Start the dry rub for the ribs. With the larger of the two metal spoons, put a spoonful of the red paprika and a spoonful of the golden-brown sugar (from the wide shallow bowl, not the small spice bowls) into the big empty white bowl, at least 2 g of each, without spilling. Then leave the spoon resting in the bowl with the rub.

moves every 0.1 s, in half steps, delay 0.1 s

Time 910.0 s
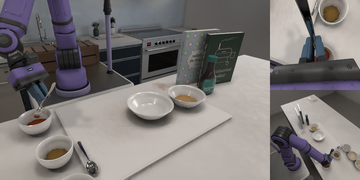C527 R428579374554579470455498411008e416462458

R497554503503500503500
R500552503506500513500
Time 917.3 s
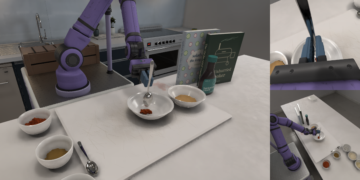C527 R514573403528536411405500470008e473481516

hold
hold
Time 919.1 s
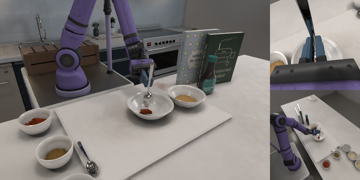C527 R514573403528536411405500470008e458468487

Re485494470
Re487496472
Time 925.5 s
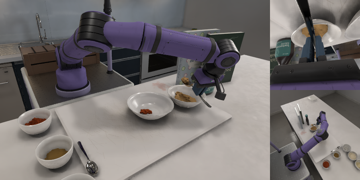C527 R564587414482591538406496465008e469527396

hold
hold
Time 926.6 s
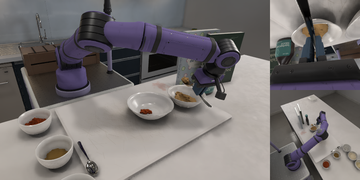C527 R564587414482591538406496465008e469527396

R460496468
R444496456
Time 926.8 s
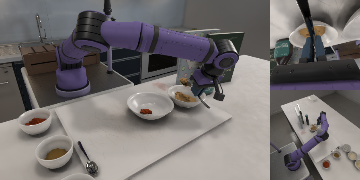C527 R561587412482591538406497465008e467527395

R431494443
R424494436501500502500
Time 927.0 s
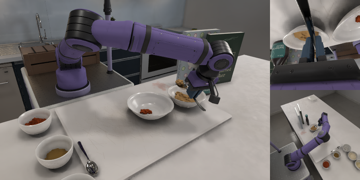C527 R554587406483591538406497465008e462526393

R424494436
R427498441498500501500
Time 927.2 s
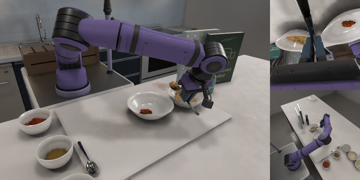C527 R546586399482590539406496466008e454525390

R433502446496500501500
R443504454493500498500
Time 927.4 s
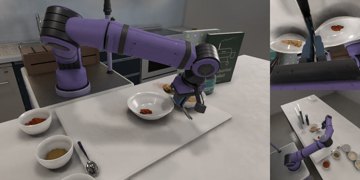C527 R538586392482591538406496466008e447524387

R456502467485500494500
R468498477478500492500
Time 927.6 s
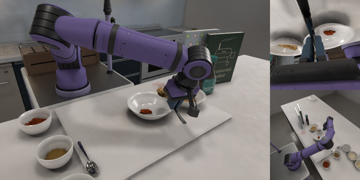C527 R532587387484593533406496466008e438521386

R481494490468500490500e471448525
R490490501463500487500
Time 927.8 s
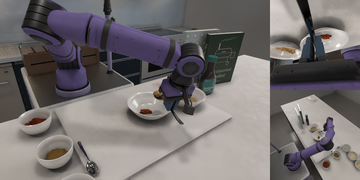C527 R530587385486596526406496466008e437519387

R496486511459500485500
R496486514457500484500
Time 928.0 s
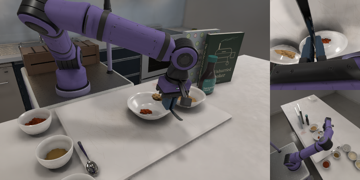C527 R529586385492599511406496467008e434512390

R494484518456500485500
R493480519456500485500
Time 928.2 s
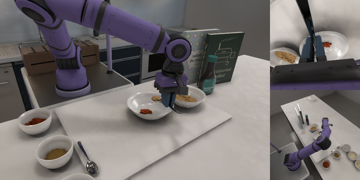C527 R529585387498600495405496468008e431505395

R494476524453500482500
R494474526450498482500
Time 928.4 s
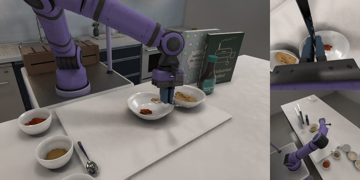C527 R528583388503598478405496468008e430497402

R491474529450500485500
R487476532452500483500
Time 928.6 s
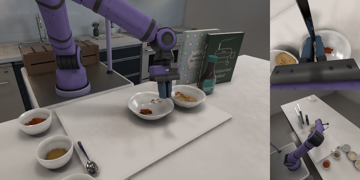C527 R527581391510591461405497468008e430488411

R487478534450500482500
R487478537449500483500e521460568
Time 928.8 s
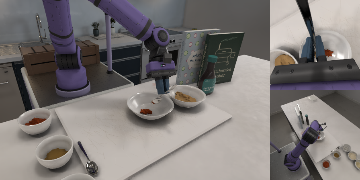C527 R526578394516582445405497469008e431481420

R488478539452500483500
R487480537452500483500
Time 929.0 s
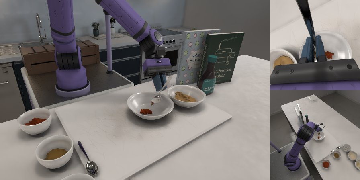C527 R524576399522565428405498469008e434475431

R489484536455500483500
R490488532461500485500
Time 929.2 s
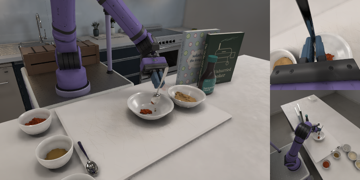C527 R523574403526550418405499470008e438474434

R492492522473500489500e527510495
R493494514482500494500
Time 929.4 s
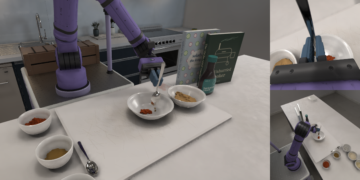C527 R522573405528542413405499469008e440474435

R495496507490500498500
hold
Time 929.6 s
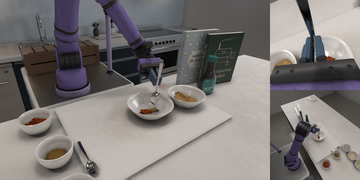C527 R522573406528536411405499469008e442475434

hold
hold
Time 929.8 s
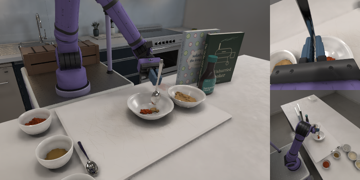C527 R522573406528536411405499469008e442476434

hold
hold
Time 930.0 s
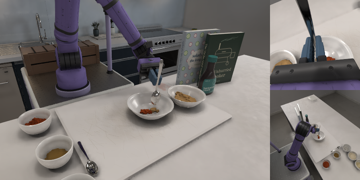C527 R522573406528536411405499469008e443476434

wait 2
R497498497506502500500
R498500494514500504500
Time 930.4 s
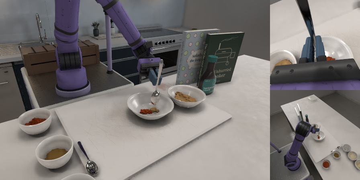C527 R522573406528537411405500470008e442475434

R498502488525500508500
R499504483533500511500
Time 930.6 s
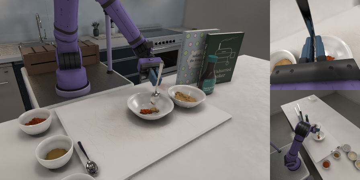C527 R522574405527543414405499470008e441475434

R498508479541500515500e461492497
R499512477547500518500
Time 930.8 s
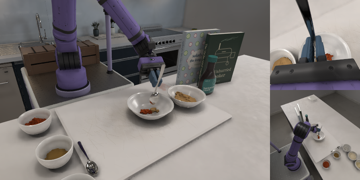C527 R522574403524555420405499470008e437473435

R499516480548500517500
R500520484550500515500e474520454
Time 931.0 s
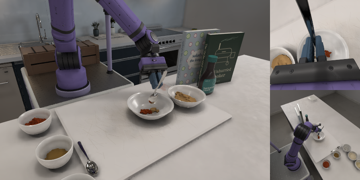C527 R522577400519574435405497470008e432474432

R497524487547500515500
R494530490548500517500
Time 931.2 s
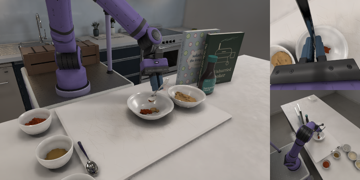C527 R521580398514585449405497469008e429477426

R493536495548500517500
R492542496545500517500
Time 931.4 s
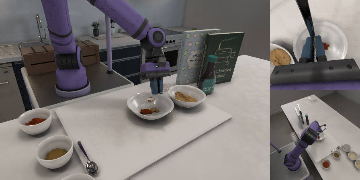C527 R521583397508594466405497469008e428482417

R493548501541500515500
R493550504537500513500
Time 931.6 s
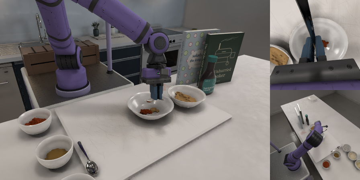C527 R520589397503598481405496468008e427489408

R497544505529500509500
R498536507521500506500
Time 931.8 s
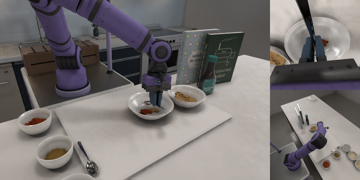C527 R520594397499600493405496468008e428496402

R498524507512500505500
R500514503505500503500
